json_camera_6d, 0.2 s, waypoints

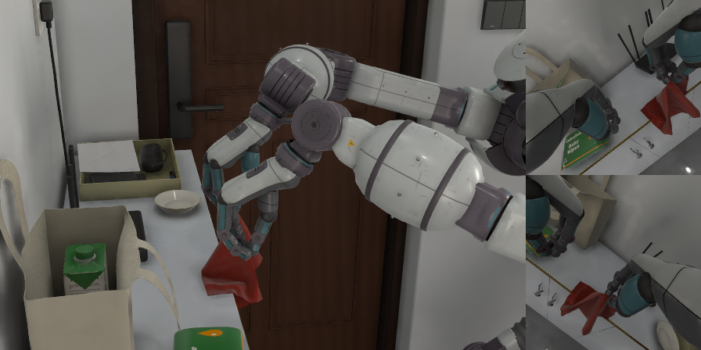R -59 57 1425, -1 93 37, -95 10 -30, 0, tips 23 54 150, 35 67 155, 6 63 152. L -25 120 1261, -1 93 38, 100 -1 5, 0, tips 20 -51 153, 30 -65 155, 6 -63 154. Camera 1679, 1 -93 -37
{"right": {"position": [-0.059, 0.057, 1.425], "rotation": [0.316, 0.355, -0.880, -0.949, 0.105, -0.299], "gripper": 0.000, "thumb": [0.023, 0.054, 0.150], "index": [0.035, 0.067, 0.155], "middle": [0.006, 0.063, 0.152]}, "left": {"position": [-0.025, 0.120, 1.261], "rotation": [-0.044, -0.378, 0.925, 0.999, -0.005, 0.045], "gripper": 0.000, "thumb": [0.020, -0.051, 0.153], "index": [0.030, -0.065, 0.155], "middle": [0.006, -0.063, 0.154]}}

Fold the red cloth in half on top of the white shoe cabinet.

{"right": {"position": [-0.059, 0.054, 1.424], "rotation": [0.312, 0.355, -0.881, -0.950, 0.103, -0.295], "gripper": 0.000, "thumb": [0.026, 0.078, 0.139], "index": [0.029, 0.047, 0.145], "middle": [0.007, 0.058, 0.149]}, "left": {"position": [-0.024, 0.121, 1.261], "rotation": [-0.057, -0.405, 0.913, 0.998, -0.006, 0.059], "gripper": 0.000, "thumb": [0.021, -0.046, 0.153], "index": [0.030, -0.071, 0.156], "middle": [0.006, -0.069, 0.155]}}
